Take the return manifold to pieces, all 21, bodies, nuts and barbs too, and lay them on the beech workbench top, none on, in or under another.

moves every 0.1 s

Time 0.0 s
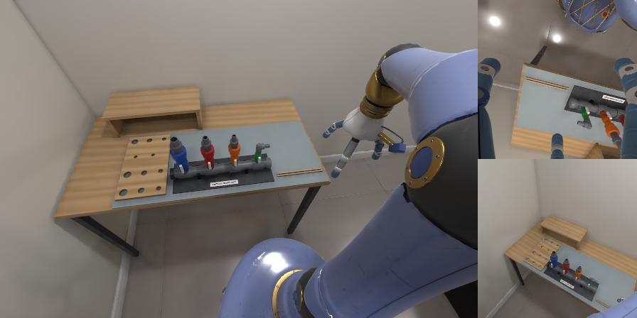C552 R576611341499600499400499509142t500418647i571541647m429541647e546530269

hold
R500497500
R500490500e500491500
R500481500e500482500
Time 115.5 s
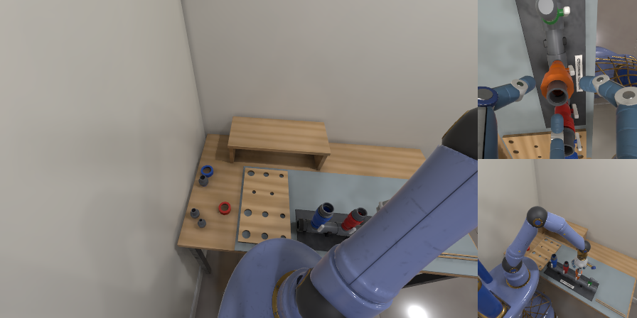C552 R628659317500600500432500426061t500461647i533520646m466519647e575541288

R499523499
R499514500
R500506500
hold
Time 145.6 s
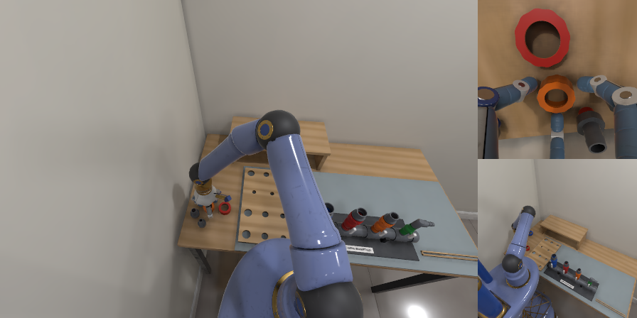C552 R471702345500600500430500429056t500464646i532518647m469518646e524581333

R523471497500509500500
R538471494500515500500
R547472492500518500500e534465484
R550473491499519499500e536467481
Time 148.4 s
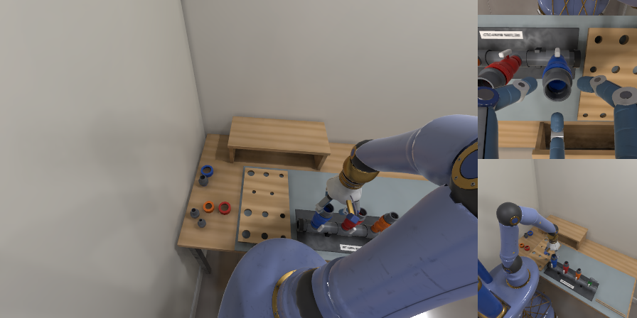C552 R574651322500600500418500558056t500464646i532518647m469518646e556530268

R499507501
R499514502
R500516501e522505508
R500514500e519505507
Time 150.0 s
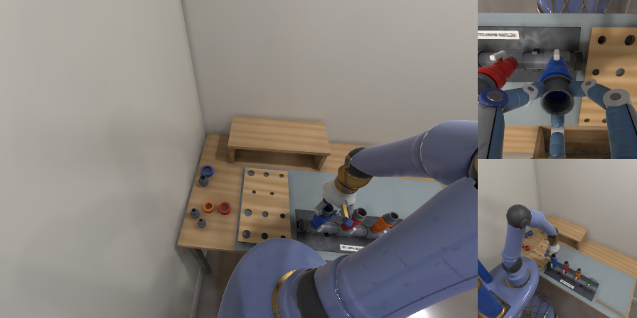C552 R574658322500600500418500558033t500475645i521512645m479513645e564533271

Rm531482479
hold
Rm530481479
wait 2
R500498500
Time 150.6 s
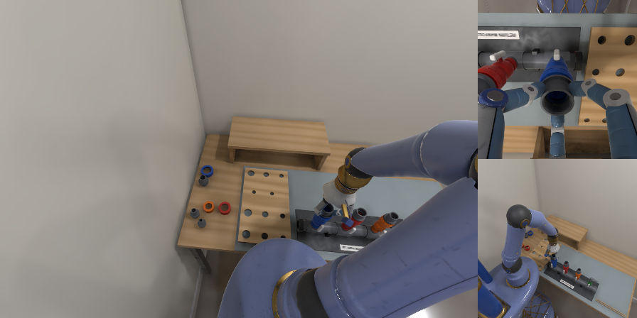C552 R574658322500600500418500558033t500475645i521512645m479512645e564533271

R500497500
R500494500
R500492500
R500491500
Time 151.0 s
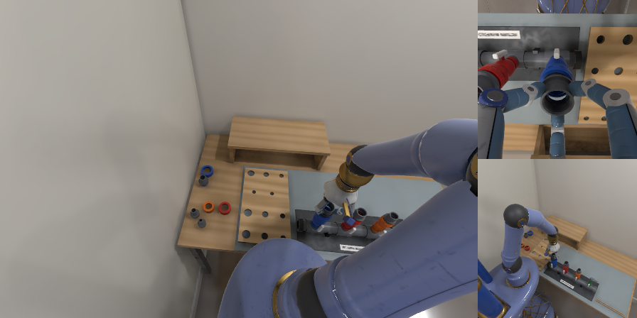C552 R574656322500600500418500558033t500475645i521512645m479512645e562532270

R500492500
R500495500
hold
hold
hold
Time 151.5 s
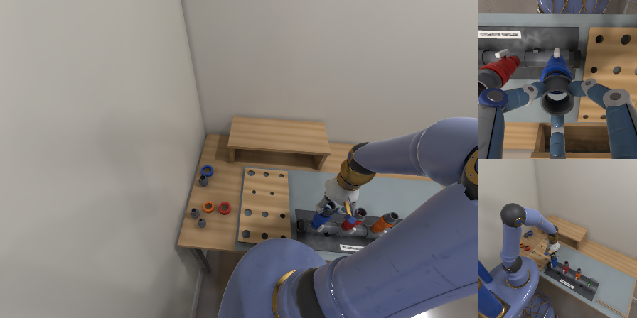C552 R574654322500600500418500558033t500475645i521512645m479512645e560531269

R494492502500501500500
R485487505500503500500
R471497510500505500500i467484478m530480479
R458512513500507500500
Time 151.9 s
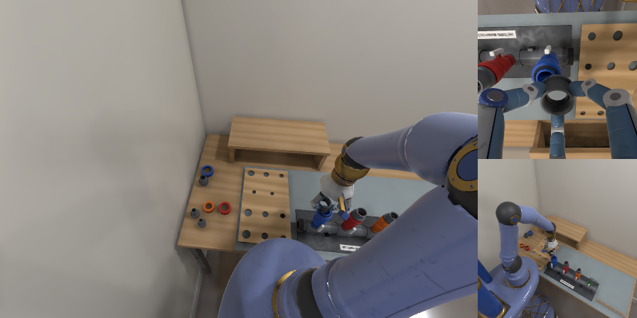C552 R568652324501600500421500561033t500475645i521512645m479512645e556530269

R452522513500508501500
R450524511500508501500
R450525508500508501500i469483479
R450525506501508501500
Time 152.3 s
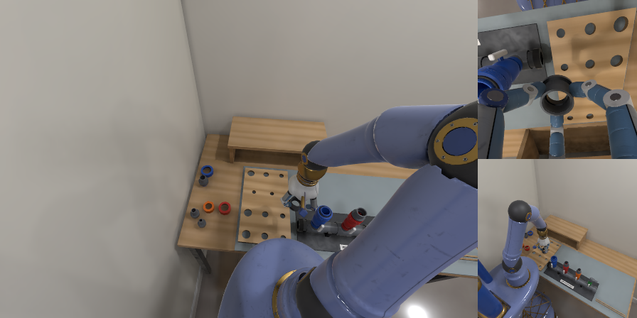C552 R548661329501600499428501570033t500475645i521512645m479512645e560534281

R448526502501508501500
R449525499500508501500
R449525495500509501500
R450525493500509501500
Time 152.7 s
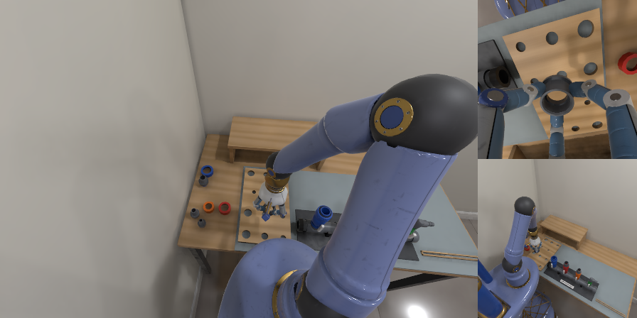C552 R527672329501600499437501578033t500475645i521512645m479512645e552539297

R450525489501508501500
R450525487501508501500
R451524484500508501500
R452524481500508501500e451516512
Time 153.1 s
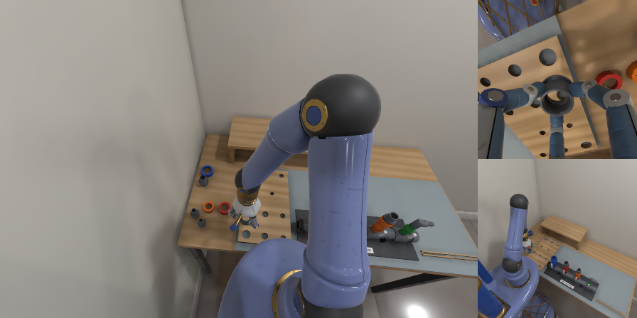C552 R509681325501600500446501584032t500475645i521512645m478511645e533545306

R455525479500508501500
R458528478500508501500i469482479m531482479
R468532483500506501500
R479535488
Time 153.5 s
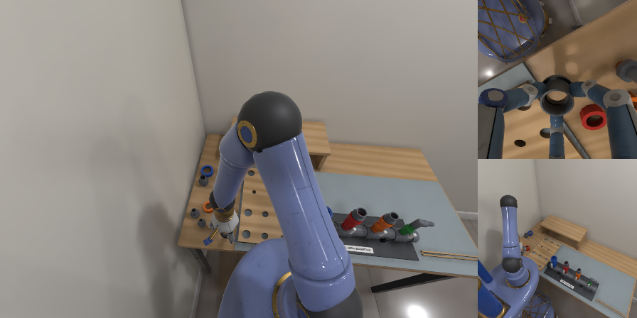C552 R490695316501600500456501590032t500475645i521512645m479512645e511554308

R490530494
R497521498501501500500
R501511499
R501504500
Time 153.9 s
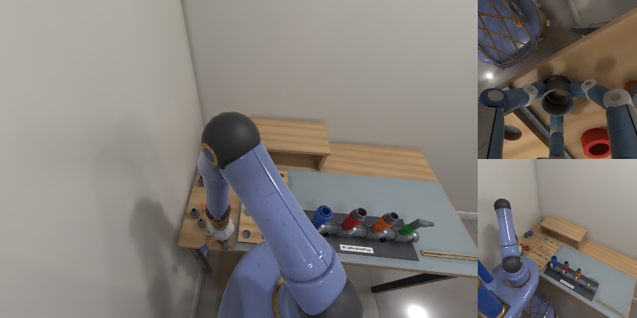C552 R487704314501600500458500591032t500476645i521512645m479512645e498561307

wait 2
Rt500514494i483490492m517490492
Rt500501500i499500500m501500500
Rt500499500i501500500m499500500
Rt500499500i501501500m499500500
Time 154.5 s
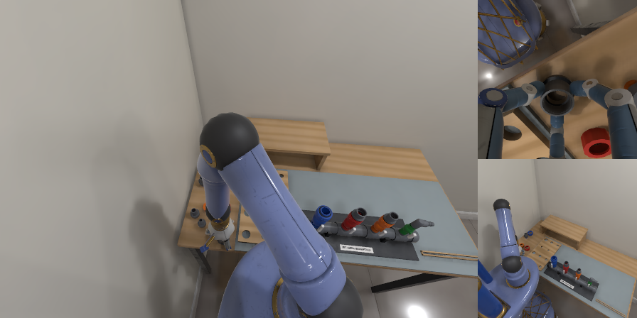C552 R487704314500600500458500591036t500474646i523513646m477513646e498561307

Rt500498500i501501500m499500500
Rt500498500i501501500m498501500
Rt500496500i503502500m497502500
Rt500497500
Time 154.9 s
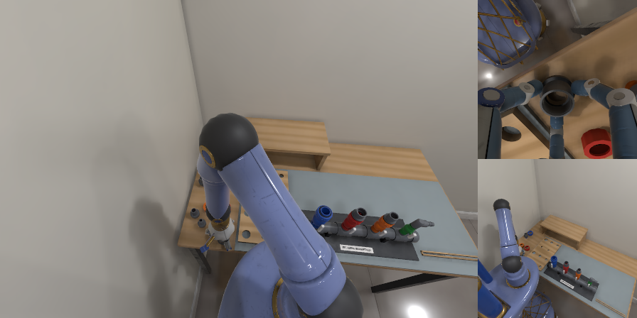C552 R487705314500600500458500591041t500471646i524514646m475513646e498562307

Ri503502500m498502500
Rt500499500i502501500m498502500
Rt500498501i502501501m498502501
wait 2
R500486500i501500500
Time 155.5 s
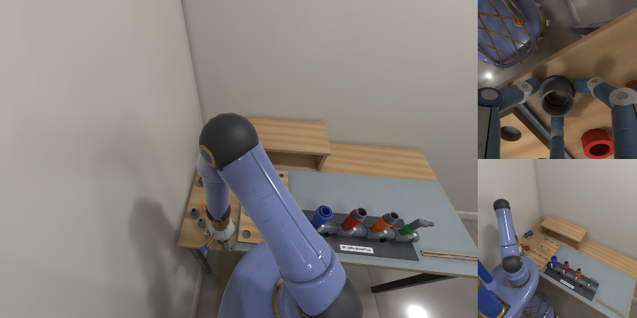C552 R488705314500600500458500591049t500467647i528516647m472516647e498562307

R502472501
R509459504500499500500
R517453509500497500500
R529455514500496500500
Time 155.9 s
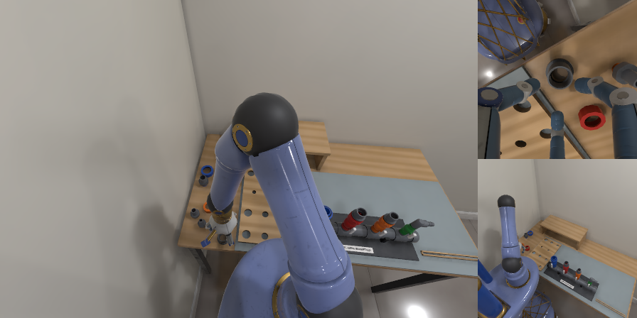C552 R491690316500600501456499590049t500467647i529516647m472516647e515550305

R540462517499495500500
R547471519499494500500
R550477519499494499500
R552480517500493499500
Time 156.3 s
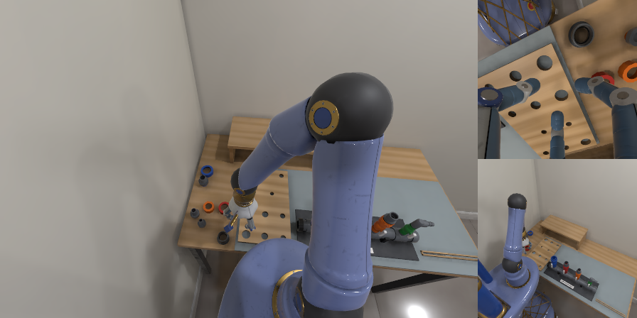C552 R508676323500600500449500586049t500467647i529516647m472516647e538541301

R554480515500493499500
R554480512500493499500
R554480510500493499500
R555479507500493499500
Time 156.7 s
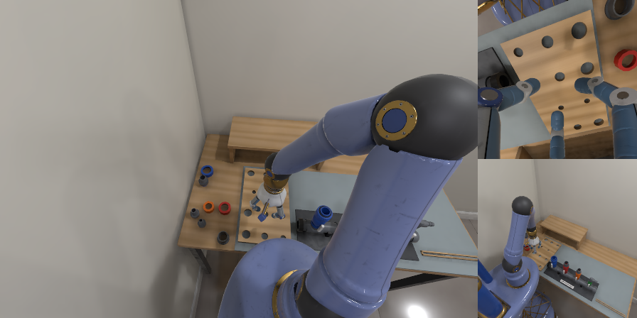C552 R531668328500600500440500580049t500467647i529516647m472516647e554537291

R556479505500493499500e523493470
R555480503500493499500e517494471
R555480501500493499500
R554479498499493499500
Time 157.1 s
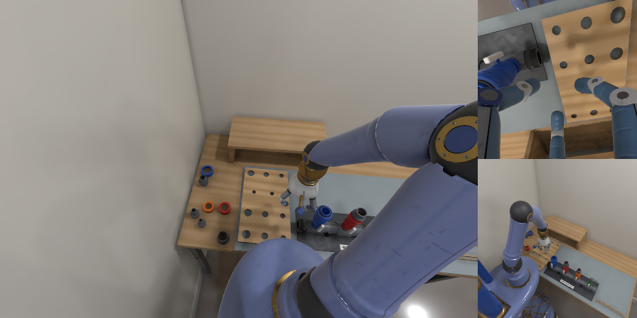C552 R553659330499600501432499574049t500467647i529516647m472516647e561534278

R555479494499493499500
R555479492500493499500
R554480490500494499500
R554480488499494498500
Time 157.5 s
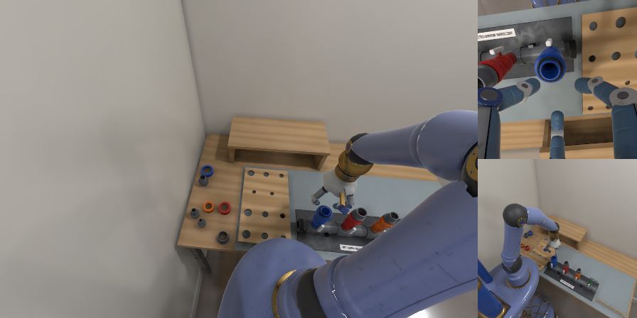C552 R576651327499600501426499567049t500467647i529516647m472516647e561532270

R554482487499493498500
R552489484500493499500
R549499483500494499500
R534514488499496499500e529508497
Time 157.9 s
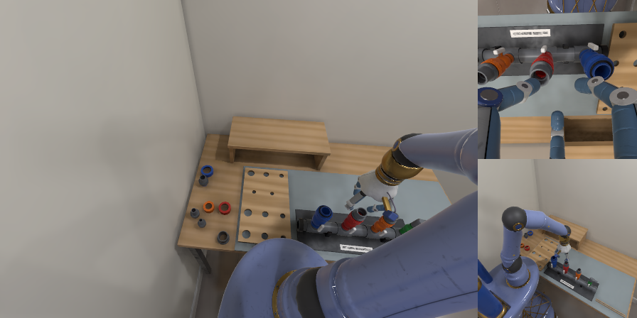C552 R597646321499600501420499559049t500467647i529516647m472516647e565532266

R516525495499498499500
R505520499
hold
R499501500
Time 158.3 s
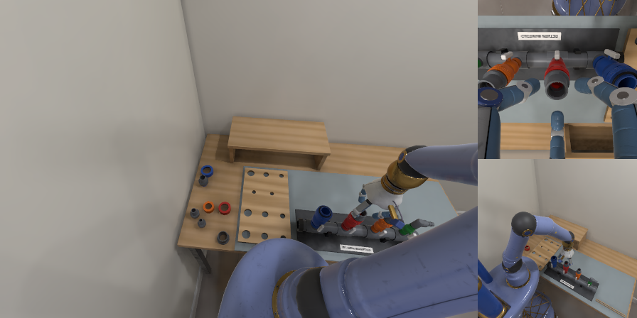C552 R601653319500600500419500558049t500467647i529516647m472516647e574535266

hold
R500501501
R500506501
R500513501
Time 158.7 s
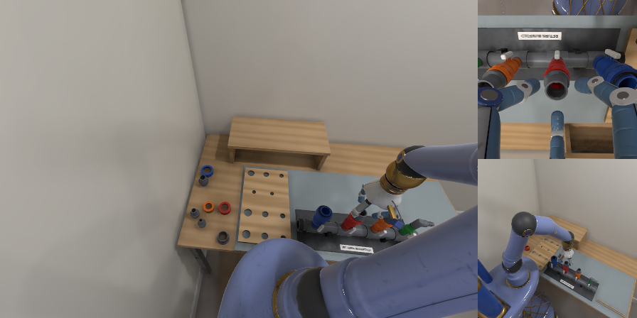C552 R602654319500600500418500558049t500467647i529516647m472516647e575536267

R500516501
R500515501
R499509501
hold
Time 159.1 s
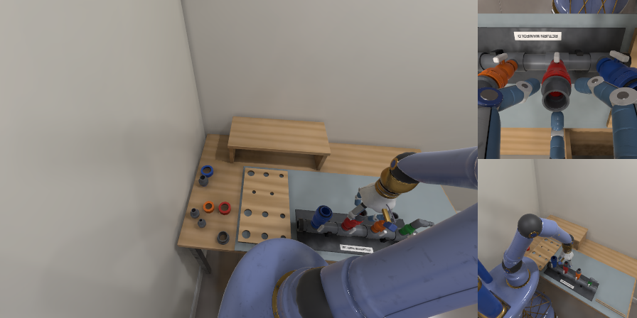C552 R601660319500600500419500558049t500467647i529516647m472516647e579538269

R500500500
Rt500503500i497499500m502499500
Rt500509500i493496500m507496500
Rt500513500i489494500m510494500
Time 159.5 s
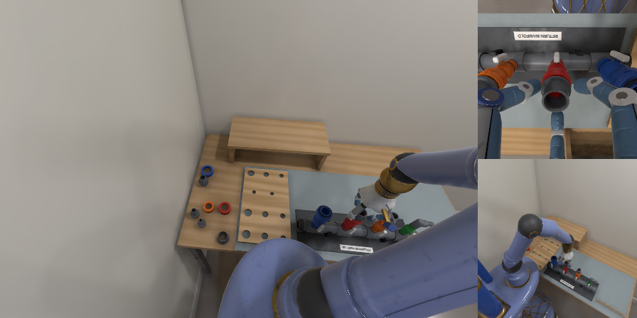C552 R601660319500600500419500558044t500471647i526515647m474515647e579538269

Rt500508500i492496500m508495500
Rt500508497i490494496m510494496
Rt500516492i480489489m520489489
Rt500525486i470483479m530483479
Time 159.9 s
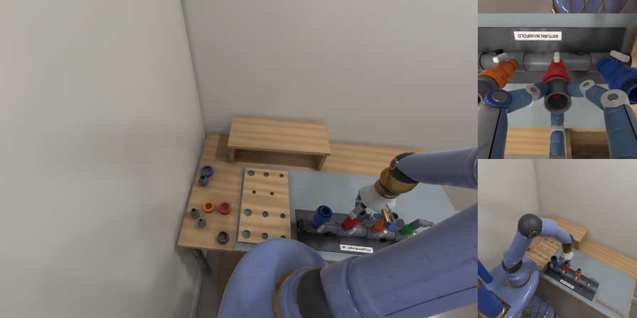C552 R601660319500600500419500558028t500479646i519511646m481511646e579538269

Rt500526485i469482478m531482478
Rm531482478
Rt500524486i469483478
hold
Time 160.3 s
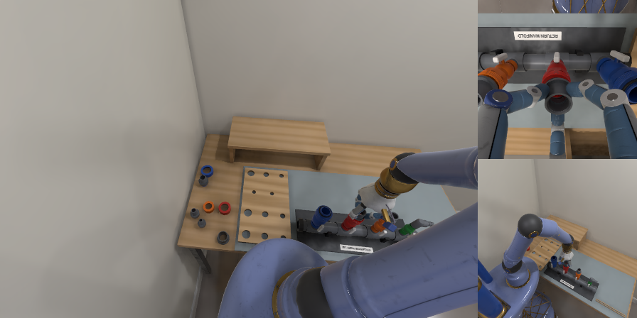C552 R601660319500600500419500558026t500481645i519510645m481512646e579538269

Rt500523487
R500498500
R500496500
R500494500
